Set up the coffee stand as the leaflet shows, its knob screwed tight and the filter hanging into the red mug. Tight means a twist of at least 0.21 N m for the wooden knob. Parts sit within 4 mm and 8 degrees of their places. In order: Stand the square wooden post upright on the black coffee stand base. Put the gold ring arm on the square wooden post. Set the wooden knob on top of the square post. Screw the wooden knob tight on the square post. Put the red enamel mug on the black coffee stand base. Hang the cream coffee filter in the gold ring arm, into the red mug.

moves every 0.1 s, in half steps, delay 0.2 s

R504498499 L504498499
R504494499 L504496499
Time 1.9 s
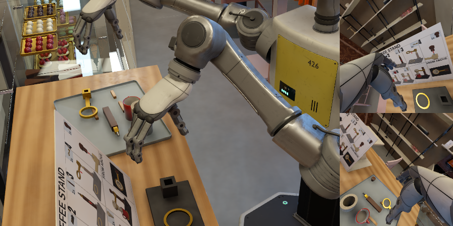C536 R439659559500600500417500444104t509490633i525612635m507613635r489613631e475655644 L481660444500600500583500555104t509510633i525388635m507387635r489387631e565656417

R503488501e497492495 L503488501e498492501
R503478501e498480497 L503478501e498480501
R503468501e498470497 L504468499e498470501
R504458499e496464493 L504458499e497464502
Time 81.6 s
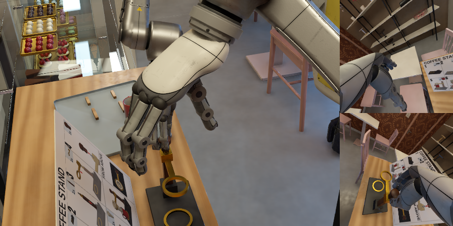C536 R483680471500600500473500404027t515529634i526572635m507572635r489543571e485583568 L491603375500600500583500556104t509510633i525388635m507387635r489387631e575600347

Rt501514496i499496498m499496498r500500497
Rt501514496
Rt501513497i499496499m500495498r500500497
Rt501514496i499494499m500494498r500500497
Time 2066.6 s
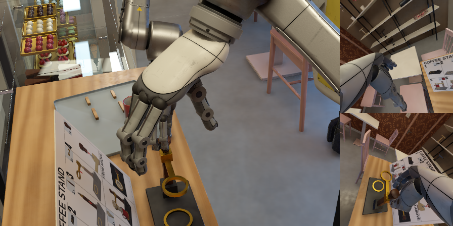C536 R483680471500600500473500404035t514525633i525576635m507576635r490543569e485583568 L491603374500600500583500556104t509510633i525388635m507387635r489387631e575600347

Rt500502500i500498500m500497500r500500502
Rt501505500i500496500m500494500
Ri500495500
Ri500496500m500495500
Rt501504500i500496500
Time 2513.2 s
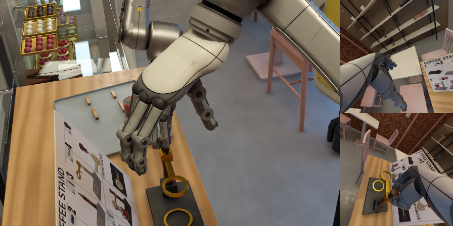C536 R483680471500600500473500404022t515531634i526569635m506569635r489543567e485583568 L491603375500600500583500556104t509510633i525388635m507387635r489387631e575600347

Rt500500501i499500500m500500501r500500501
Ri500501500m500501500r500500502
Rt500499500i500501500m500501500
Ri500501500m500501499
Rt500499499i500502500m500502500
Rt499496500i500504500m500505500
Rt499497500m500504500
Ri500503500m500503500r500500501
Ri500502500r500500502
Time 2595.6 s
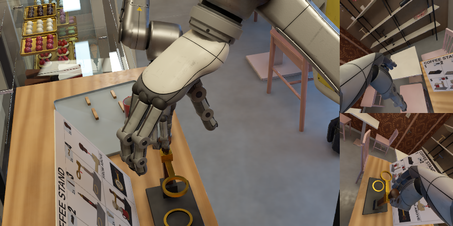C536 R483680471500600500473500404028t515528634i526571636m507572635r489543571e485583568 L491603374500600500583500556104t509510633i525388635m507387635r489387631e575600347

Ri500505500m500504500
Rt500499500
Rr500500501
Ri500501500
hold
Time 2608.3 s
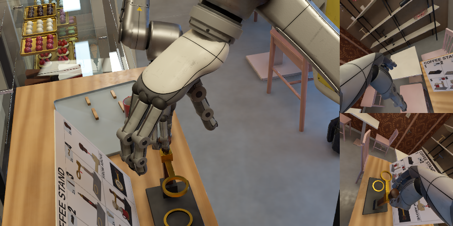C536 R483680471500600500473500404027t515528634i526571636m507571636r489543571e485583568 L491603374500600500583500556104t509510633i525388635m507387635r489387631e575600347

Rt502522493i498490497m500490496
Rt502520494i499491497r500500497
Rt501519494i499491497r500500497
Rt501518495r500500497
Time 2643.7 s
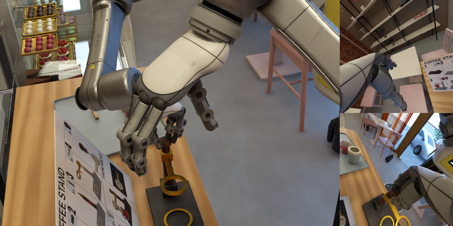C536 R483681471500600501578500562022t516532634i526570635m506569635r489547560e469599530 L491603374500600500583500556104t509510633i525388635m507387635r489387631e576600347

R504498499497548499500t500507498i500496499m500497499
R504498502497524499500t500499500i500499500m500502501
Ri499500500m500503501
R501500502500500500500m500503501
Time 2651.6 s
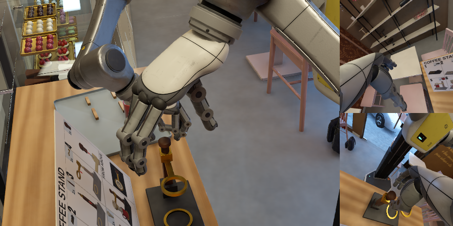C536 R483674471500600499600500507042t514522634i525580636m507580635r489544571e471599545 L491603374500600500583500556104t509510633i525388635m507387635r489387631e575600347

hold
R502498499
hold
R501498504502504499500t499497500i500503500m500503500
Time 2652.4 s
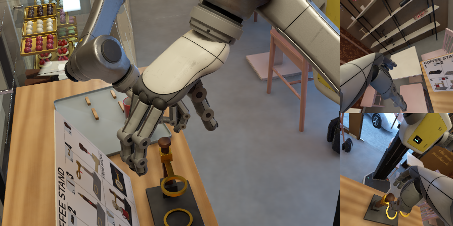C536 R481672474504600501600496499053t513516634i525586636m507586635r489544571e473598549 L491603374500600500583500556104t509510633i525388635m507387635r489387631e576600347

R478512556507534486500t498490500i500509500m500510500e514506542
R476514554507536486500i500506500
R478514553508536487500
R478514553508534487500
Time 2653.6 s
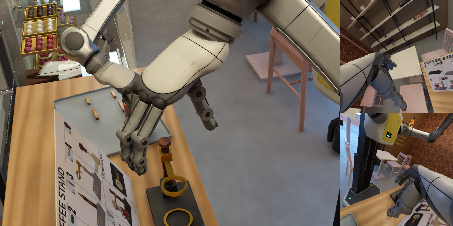C536 R467681509536593500567475430080t511503634i526598636m507599635r489544571e485603576 L491603375500600500583500556104t509510633i525388635m507387635r489387631e576600347

R479514555508534487500
R479514555507534486500
R479514555507534488500
R478514556507534488500
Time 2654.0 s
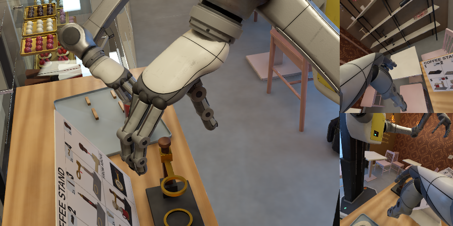C536 R462684521545589495544473415080t511503634i526598636m507599635r489544571e488604581 L491603375500600500583500556104t509510633i525388635m507387635r489387631e576600347

R479514555508534487500
R480512557508534487500e506504508
R480512557508534487500
R479512555508536487500
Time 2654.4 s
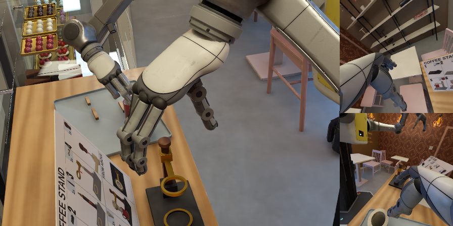C536 R458687532552585487519474405080t511503634i526598636m507599635r489544571e491605585 L491603375500600500583500556104t509510633i525388635m507387635r489387631e576600347

R480514557508536487500
R480514557507534488500
R480514557507534488500
R480514557508534487500
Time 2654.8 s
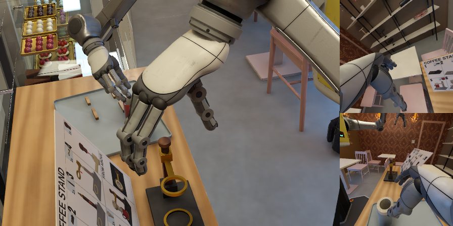C536 R454690543555581479495478403080t511503634i526598636m507599635r489544571e493606587 L491603374500600500583500556104t509510633i525388635m507387635r489387631e576600347

R480512557508534487500
R481512554508534487500
R482514556508534487500
R482514556507534486500
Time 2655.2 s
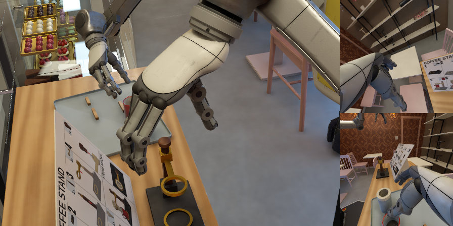C536 R448693556556576468466486407080t511503634i526598636m507599635r489544571e495610590 L491603375500600500583500556104t509510633i525388635m507387635r489387631e576600347

R482514556507534486500
R486520551507534488500
R495538539508530490500
R504552524506522491500
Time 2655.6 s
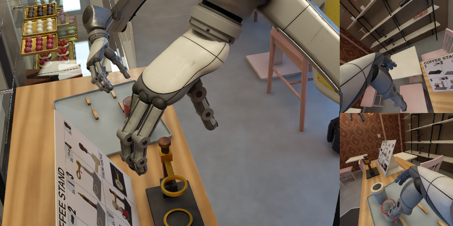C536 R444696567555572457443495418080t511503634i526598636m507599635r489544571e496614591 L491603375500600500583500556104t509510633i525388635m507387635r489387631e576600347

R512556504504514495500
R514546493e490526492
R512524492e492512491
hold
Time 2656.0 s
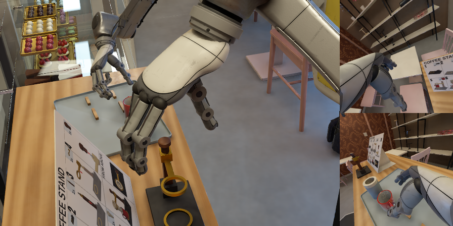C536 R445707570553570452433500425080t511503634i526598636m507599635r489544571e496619591 L491603375500600500583500556104t509510633i525388635m507387635r489387631e576600347

R504498499
hold
R508502497
R517514489
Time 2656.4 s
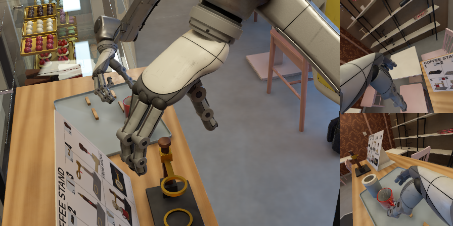C536 R445708569553571453433500425080t511503634i526598636m507599635r489544571e495619591 L491603374500600500583500556104t509510633i525388635m507387635r489387631e576600347

R525524480
R529528478
R530530480499500503500
R527528479
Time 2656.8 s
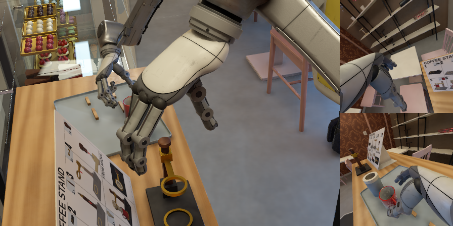C536 R449713566553571453434500425080t511503634i526598636m507599635r489544571e496619592 L491603374500600500583500556104t509510633i525388635m507387635r489387631e576600347

R524522482
R515512490
hold
hold
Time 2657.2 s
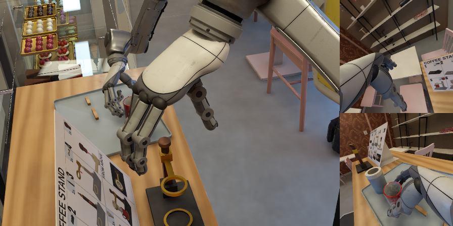C536 R453718563552571453434499425080t511503634i526598636m507599635r489544571e496620592 L491603375500600500583500556104t509510633i525388635m507387635r489387631e576600347

Rm500499501
Rt501504500i500497500m500496500
Rt501507500i500494500m500492500
Rt502510500i500491500m500490500
Rt502511500i500489500m500489500
Rt502511500i500489500m500489500
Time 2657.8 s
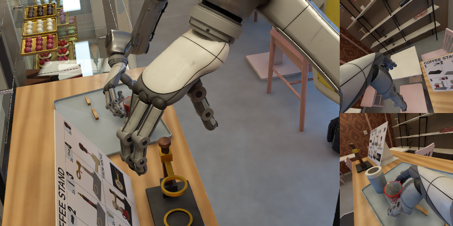C536 R453718563552571453434499425070t512508634i525594636m507593635r489544571e496620592 L491603375500600500583500556104t509510633i525388635m507387635r489387631e576600347

Rt502510500i500489500m500489500
Rt501509500i500489500m501500500
Rt500509499i500496499m500496499
Rt502526494i499489497m500489496r500500497
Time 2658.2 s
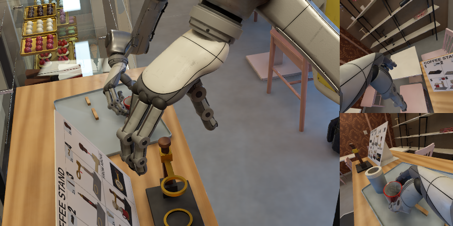C536 R453718563552571453434499425050t513517634i526583636m507582636r489544571e496620592 L491603374500600500583500556104t509510633i525388635m507387635r489387631e576600347

Rt504540488i498481495m499480494
R502484499t504541487i497479495m499480493r500500497
R503466501t504542486i497476495m499477493r500500497
R503456501t504542486r500500497
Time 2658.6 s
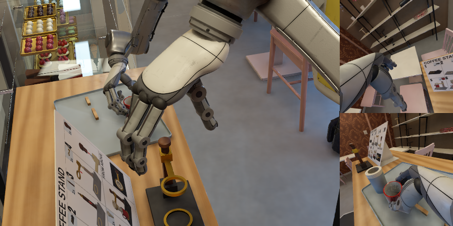C536 R453718563552571453434499425047t513519634i526582635m507583635r489544569e496620592 L491603375500600500583500556104t509510633i525388635m507387635r489387631e576600347

R504456499500500500500t504542486r500500497
R503468498t504543485i498477494r500501497
Rt504543485r500501497
Rt504543485r500501497
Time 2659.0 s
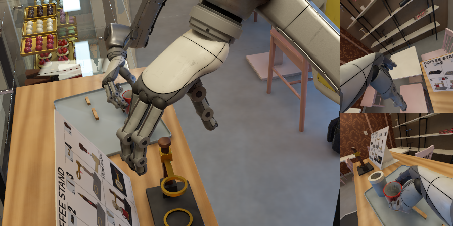C536 R453710563552571453434499425047t513519634i526581636m506581635r489544565e499613594 L491603374500600500583500556104t509510633i525388635m507387635r489387631e576600347

Rt504543485r500501497
Rt504543485
R504490499t504543485r500501499e494496494 L506492498e497494502
R504476499t504543485r500501499e494482494 L506476498e497480502
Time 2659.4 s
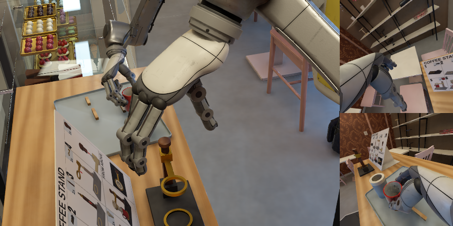C536 R453710563552571453434499425047t513519634i526581636m507581635r489545561e499613594 L491603375500600500583500556104t509510633i525388635m507387635r489387631e576600347

R503458501t504543485e496468498 L504460499e495464503
R503448501t504543485e499458498 L504450499e495454503
R503444501t505543485e499454498 L506446501e495450503
R503448498t505543485e498458497 L504450499e495452503
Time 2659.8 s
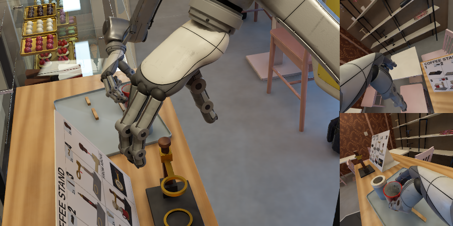C536 R453705563552571453434499425047t513519634i526581636m507581635r489546560e499608594 L491599374500600500583500556104t509510633i525388635m507387635r489387631e576596347

R503460498t505543485e495466496 L504462499e497462502
R503478498t505543485e494484494 L503480498e497478499
Rt505543485
R503498501t505543485
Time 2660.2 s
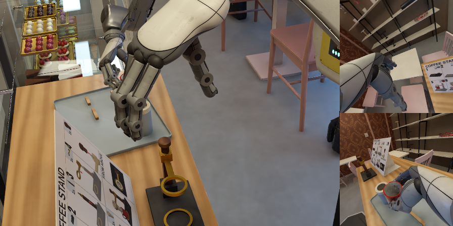C536 R453695563552571453434499425047t513519634i526581636m507581635r489546560e499598594 L491588375500600500583500556104t509510633i525388635m507387635r489387631e576585347

Rt505543485
Rt505543485
R504494499t505543485 L506496501
R515484487500492500500t505543485
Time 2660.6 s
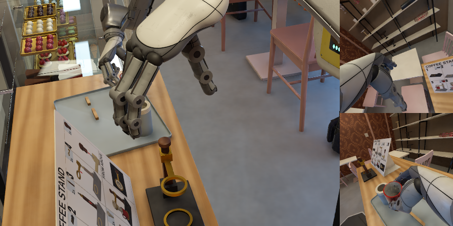C536 R453695563552571453434499425047t513519634i526581636m507581635r489546560e498598594 L491588374500600500583500556104t509510633i525388635m507387635r489387631e576585347

R531472472500482500500t505543485
R547458456500472500500t505543485
R558448446500464500500t505543485
R563440440500460500500t505543485
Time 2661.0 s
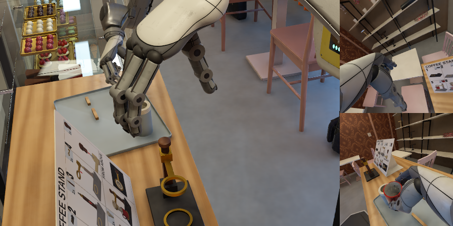C536 R457692559556571457440499420047t513519634i526581636m507581635r489546560e500593595 L491588375500600500583500556104t509510633i525388635m507387635r489387631e576585347

R562440439498460501500t505543485
R564440438498460501500t505543485
R564442438499460498500t505543485
R562444439499460498500t505543485
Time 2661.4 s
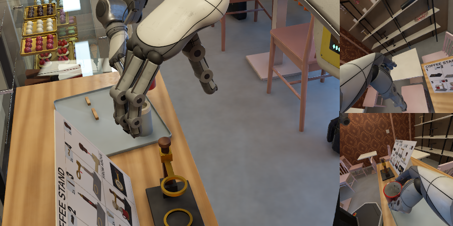C536 R470680548565572474464499407047t513519634i526581636m507581635r489546560e503584596 L491588374500600500583500556104t509510633i525388635m507387635r489387631e576585347

R561448437499460498500t505543485
R560454438499460498500t505543485m500479493
R557460438499460498500t505543485
R552464438500458500500t505543485m499479493
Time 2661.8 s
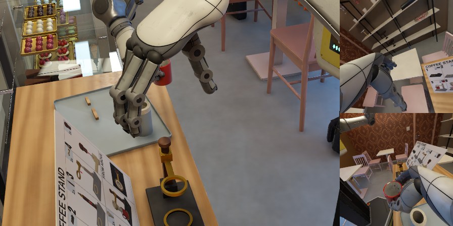C536 R482670536569572494492499400046t513519634i526581636m507581635r489546560e504581596 L491588375500600500583500556104t509510633i525388635m507387635r489387631e576585347

R551470439500460500500t505543485 L504498499
R548474439499460498500t505543485e461508464
R546478440497460499500t505543485
R543484439500460500500t505543485
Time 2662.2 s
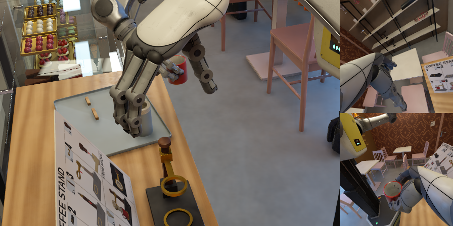C536 R491664525568572512518499402046t513519634i527581636m507581635r489546560e500582593 L491588374500600500583500556104t509510633i525388635m507387635r489387631e576585347

R542490440500460500500t505543485
R537494441500460500500t505543485
R534496443500460500500t505543485
R532500444498462501500t505543485
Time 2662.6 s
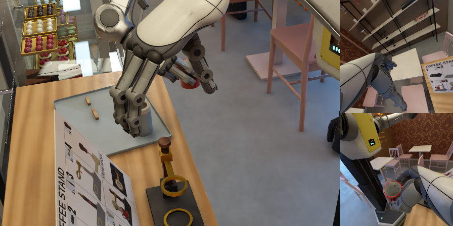C536 R500661512561572533549499413046t513519634i527581636m507581635r489546560e488586580 L491588374500600500583500556104t509510633i525388635m507387635r489387631e575585347

R532504444497462499500t505543485
R534504443500462500500t505543485
R534504446500462500500t505543485
R531506445498462501500t505543485e461518396
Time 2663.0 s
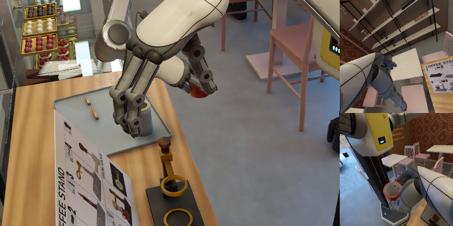C536 R506662501549572549572498430046t513519634i527581636m507581635r489546560e477590563 L491588374500600500583500556104t509510633i525388635m507387635r489387631e575585347

R529508447498460501500t505543485
R528512445500460500500t505543485
R528518445500462500500t505543485i496477494
R525522447498462501500t505543485
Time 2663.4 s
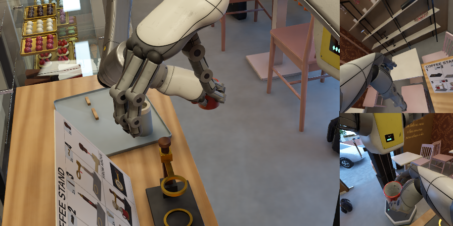C536 R510664490533572561589498454046t513519634i527581636m507581635r489546560e470594542 L491588374500600500583500556104t509510633i525388635m507387635r489387631e575585347

R520526451498460501500t505543485i497477494
R517532450498460501500t505543485
R514536449498462501500t505543485
R511540452499462503500t505543485
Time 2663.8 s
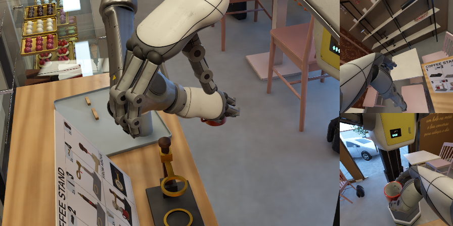C536 R513670480515572567598498481046t513519634i525581636m506581635r489546560e468600519 L491588374500600500583500556104t509510633i525388635m507387635r489387631e575585347

R509546453499460503500t505543485
R505552453498460501500t505543485
R502556453498460501500t505543485
R499558455498460501500t505543485
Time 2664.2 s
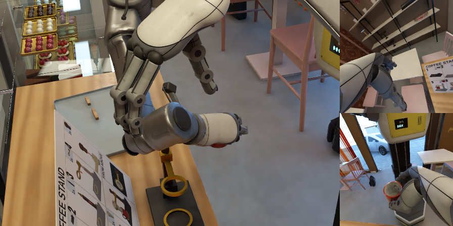C536 R514678470497572569600499505046t513519634i526581636m506581635r489546560e470605503 L491588374500600500583500556104t509510633i525388635m507387635r489387631e575585347

R497560456498460501500t505543485
R496564459498460501500t505543485
R495564460498460501500t505543485
R489564459497460502500t504543485
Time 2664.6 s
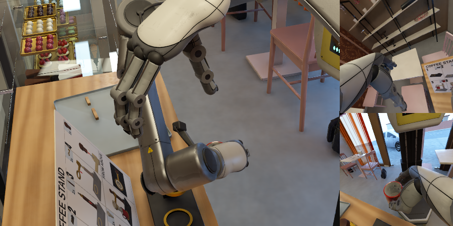C536 R512692459476573564593498537046t513519634i526581636m506581635r489546560e479616480 L491588374500600500583500556104t509510633i525388635m507387635r489387631e575585347

R484564458497460502500t504543485
R469554465498468501500t504543485
R454540475498478501500t504543485
R441526487497486502500t504543485
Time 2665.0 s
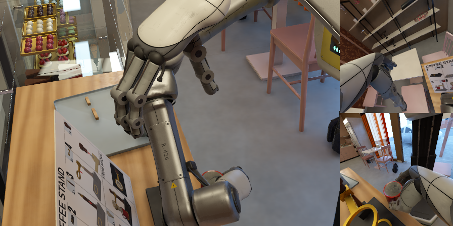C536 R509706449459573555579499561046t513519634i526581636m506581635r489546560e489623467 L492588374500600500583500556104t509510633i525388635m507387635r489387631e575585347

R433518494t504543485
R435510500t504543485
R441506501t504543485
R461502502t504543485
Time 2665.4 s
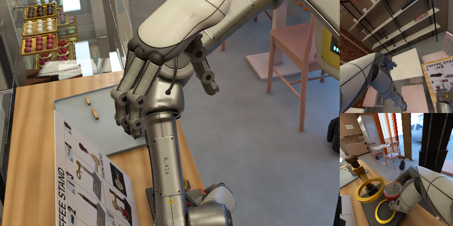C536 R496711446454573551574499567046t513519634i526581636m506581635r489546560e491625465 L491588374500600500583500556104t509510633i525388635m507387635r489387631e575585347

R485500503t504543485
Rt504543485
Rt504543485
Rt504543485
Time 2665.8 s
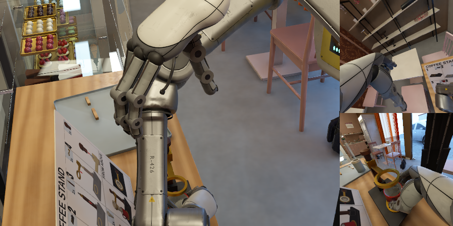C536 R489712446454573551574500567046t513519634i526581636m506581635r489546560e491625466 L491588374500600500583500556104t509510633i525388635m507387635r489387631e575585347

Rt504543485
R499498503t504543485
R499498506t504543485
Rt504543485
Rt504543485
